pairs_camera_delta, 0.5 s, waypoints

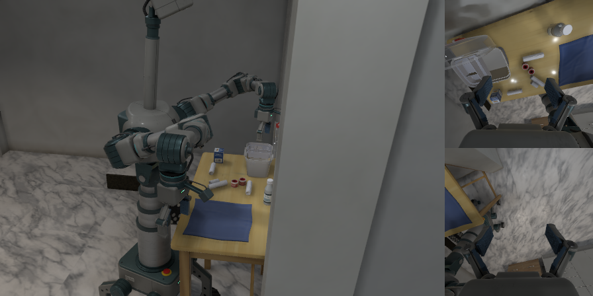R -123 198 947, -4 90 43, -42 38 -83, 96. L 185 -49 1658, -4 90 43, -42 38 -83, 96. Base. Camera 909, 4 -90 -43

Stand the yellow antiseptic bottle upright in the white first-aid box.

L: position x=+4 y=+24 z=-33 grip=-46
